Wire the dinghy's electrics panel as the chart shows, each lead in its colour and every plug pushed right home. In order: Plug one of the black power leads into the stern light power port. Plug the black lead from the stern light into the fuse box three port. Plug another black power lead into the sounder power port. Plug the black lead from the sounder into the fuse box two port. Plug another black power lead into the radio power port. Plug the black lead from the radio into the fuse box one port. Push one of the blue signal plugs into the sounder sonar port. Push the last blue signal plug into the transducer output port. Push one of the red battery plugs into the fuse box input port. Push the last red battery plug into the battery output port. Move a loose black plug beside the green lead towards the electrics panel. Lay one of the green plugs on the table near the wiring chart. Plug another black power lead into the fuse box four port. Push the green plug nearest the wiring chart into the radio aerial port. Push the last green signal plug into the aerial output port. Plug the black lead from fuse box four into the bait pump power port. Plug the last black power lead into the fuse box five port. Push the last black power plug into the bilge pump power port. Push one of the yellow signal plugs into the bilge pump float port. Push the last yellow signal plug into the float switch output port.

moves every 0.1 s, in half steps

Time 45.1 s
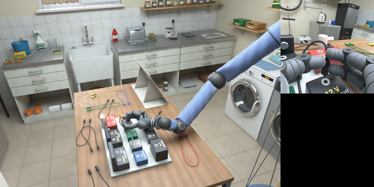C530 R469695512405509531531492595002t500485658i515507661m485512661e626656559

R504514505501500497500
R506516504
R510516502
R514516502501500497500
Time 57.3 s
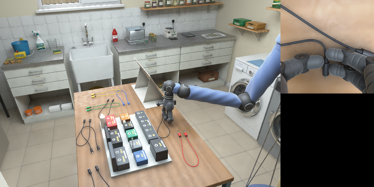C530 R542718538499600500485500599004t500483658i515506660m485513660e669685534

Rt500515492i500489493m500488494
hold
hold
hold
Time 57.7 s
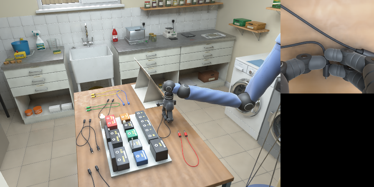C530 R542718538500600500485500599000t500486657i515504659m485513660e669685534

hold
hold
hold
hold
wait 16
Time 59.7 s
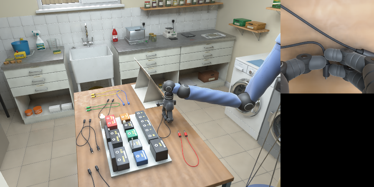C530 R542718538500600500485500599000t500486657i515504659m485513659e669685534

hold
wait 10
R504498498
R504490498
R504478498
